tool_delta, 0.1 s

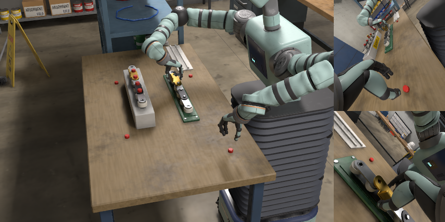R 1 871 1663, 2 100 1, 96 -2 28, 26, tips 13 12 105, 13 65 105, 5 36 62. L 192 862 1196, 0 100 0, 67 0 -74, 37, tips 13 -15 104, 20 -64 105, 5 -63 105. Base. Camera 936, -2 53 85, 100 4 0

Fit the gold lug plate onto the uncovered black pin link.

R500500500500500500496t500505500i499500500m500500500 L500500500500500500501t500500500i500501500m500500500 B500500500
